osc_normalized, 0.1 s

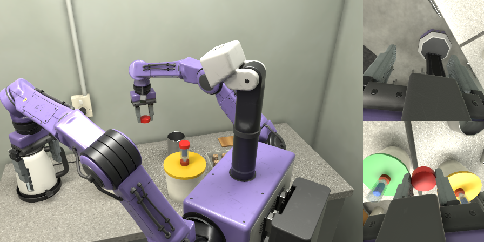R 602 -267 289, -1 -1 -100, -62 -79 1, 42. L 525 264 417, 0 0 -100, 0 -100 0, 94. Base. Camera -204 652 977, 48 -72 -50, -83 -55 -2

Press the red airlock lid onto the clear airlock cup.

[0.035, 0.118, 0.010, 0.003, -0.003, 0.047, 0.32, 0.000, 0.000, 0.000, 0.000, 0.000, 0.000, -1.00, 0.000, 0.000, 0.000]
